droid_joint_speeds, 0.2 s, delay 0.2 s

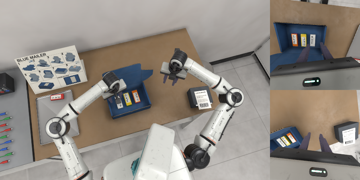R joints 111 54 -91 95 -76 105 -101, 461 -296 161, 0 0 -100, -58 -82 0, 40. L joints 106 13 -91 82 -76 95 -100, 475 24 127, 2 1 -100, -20 98 0, 48. Torso joints 305. Base. Camera 97 40 1181, 35 -12 -93, -31 -95 1

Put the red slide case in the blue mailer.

[0.00, 0.00, 0.00, 0.00, 0.00, 0.00, 0.00, 0.69, 0.04, 0.66, -0.08, 0.29, -0.10, 0.09, 0.40, 0.63, 0.000, 0.000, 0.000, 0.00]
